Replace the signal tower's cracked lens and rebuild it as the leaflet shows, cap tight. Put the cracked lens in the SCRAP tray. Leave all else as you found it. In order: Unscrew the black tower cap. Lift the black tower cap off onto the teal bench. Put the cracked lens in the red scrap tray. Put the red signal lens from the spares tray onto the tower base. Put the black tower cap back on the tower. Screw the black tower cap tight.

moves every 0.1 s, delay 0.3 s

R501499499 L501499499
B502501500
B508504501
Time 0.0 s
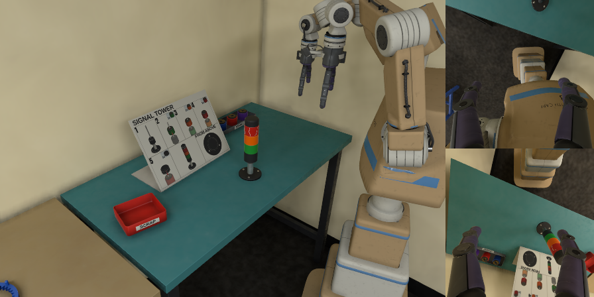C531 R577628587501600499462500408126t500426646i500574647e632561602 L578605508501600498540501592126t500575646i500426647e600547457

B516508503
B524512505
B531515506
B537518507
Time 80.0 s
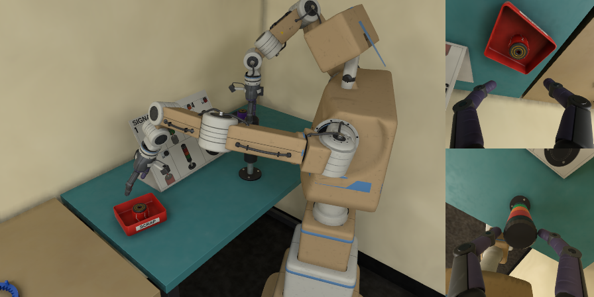C531 R527653565500600500522500598054t500465646i500535647e574561593 L426678498459590516465500406080t500549646i500452646e497607455

R502499500499553500500t500521493i500466488
R502499500499554500500t500528490i500459483
R502499500500553500500
R502499499500553499500t500529490i500458483e494506503
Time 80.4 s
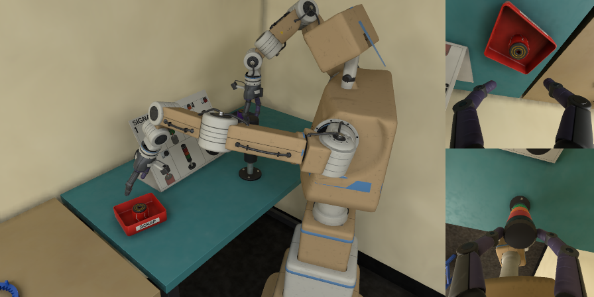C531 R528653564500600500567500574049t500468646i500533646e572563596 L426678498459590516465500406080t500549646i500452646e497607455

R502499499500555499500
R502499499500554500500
R502499499500554500500
R502499499500555500500
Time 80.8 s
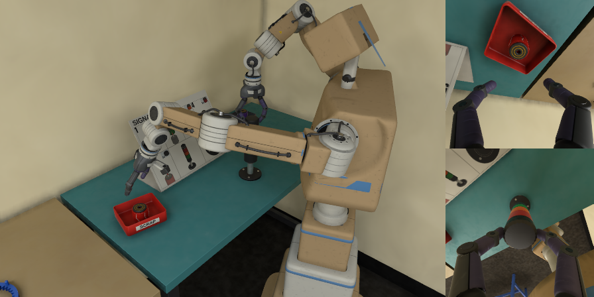C531 R527654563500600500600500505047t500468646i500532646e570565598 L426678498458590516465500406080t500549646i500452646e497607455

R502499499500554500500
R502499499499554500500e495507503
R502499499499554500500
R502498499499554500500
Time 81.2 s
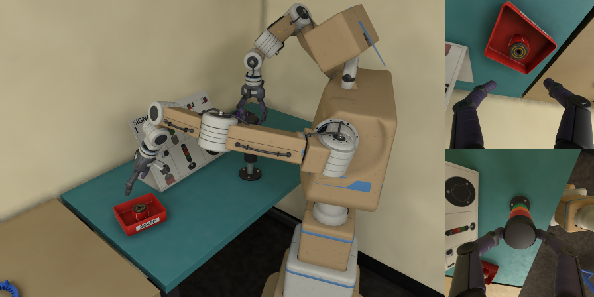C531 R526654563500600500575500434047t500468646i500532646e568569601 L426678498458590516465500406080t500549646i500452646e497607455

R501498499500555499500e497502498
R501499499500554499500e498500497
R501498499500555500500e498501499
R501499500499553500500e499500499
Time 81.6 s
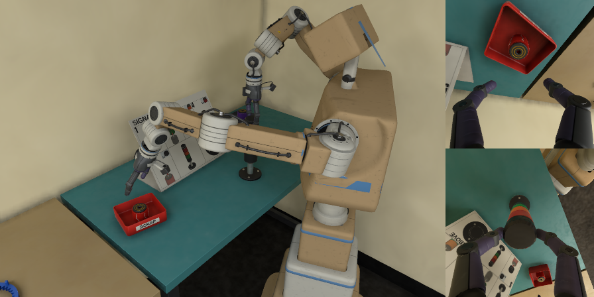C531 R526654563500600499507499400047t500468646i500532646e567570602 L426678498459590516465500406080t500549646i500452646e497607455

R501499500499554500500e499501500
R501499500500555500500e500500498
R501499500500554500500e499501499
R501498500500553500500e497503501
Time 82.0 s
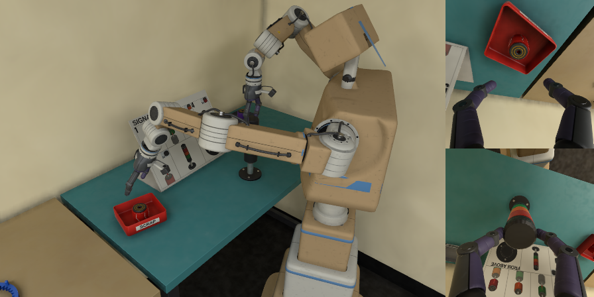C531 R525654564500600499434499425047t500468646i500532646e567570602 L426678498458590516465500406080t500549646i500452646e497607455

R501498500499547500500e495506502
R501499501499538500500
R500498500500533501500e488518506
R500498501500524500500e484523507
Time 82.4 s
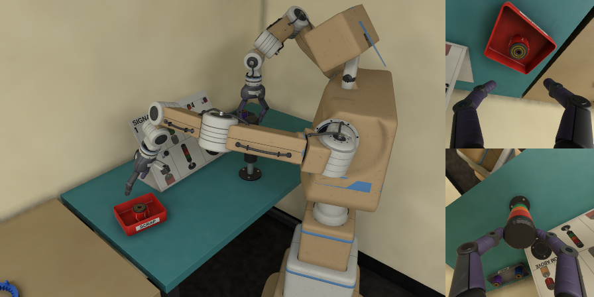C531 R525654565500600499401500488047t500468646i500532646e566571602 L426678498458590516465500406080t500549646i500452646e497607455

R500498501500512500500e489516504
hold
hold
R501498501500500501500t500527491i500462485
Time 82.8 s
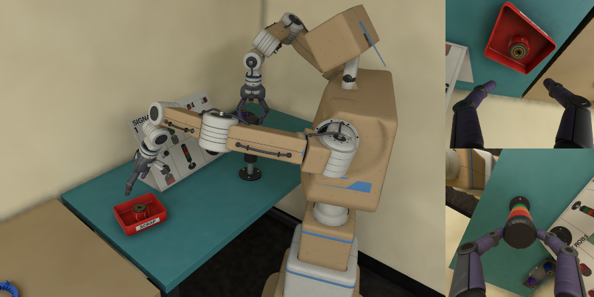C531 R526654566500600499402500520047t500468646i500532646e562578604 L426678498458590516465500406080t500549646i500452646e497607455

R501499501500499501500t500512497i500482496e502497498
R501498500500499500500t500499500i500500501e503494497
R502497500500499500500t500497500i500502500e503493496
R502491500t500496500i500504500e506489495
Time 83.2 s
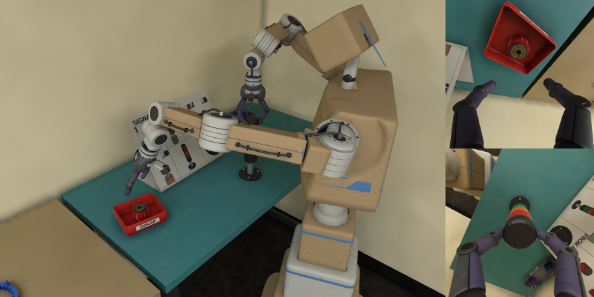C531 R526654566499600499402499519048t500467646i500532646e562577604 L426678498459590516465500406080t500549646i500452646e497607455

R503483501t500488500i500513499e510484493
R505474502t500486500i500516499e517477491
R508469504500498500500t500489500i500512500e523473490
R514471509500490500500t500496500e526476497
